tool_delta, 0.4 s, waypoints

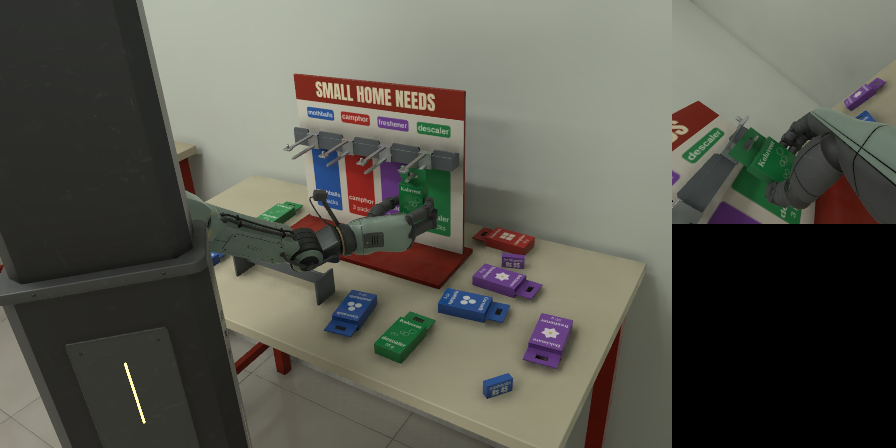R 111 593 1164, 56 0 83, 83 0 -56, 52, tips 20 18 149, 30 89 150, 8 89 150, -13 52 68. Base. Camera 1522, -4 47 88, 100 9 0

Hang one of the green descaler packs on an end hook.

R500501512499500499486t502517498i499492499m500493498r500499500 B500500500
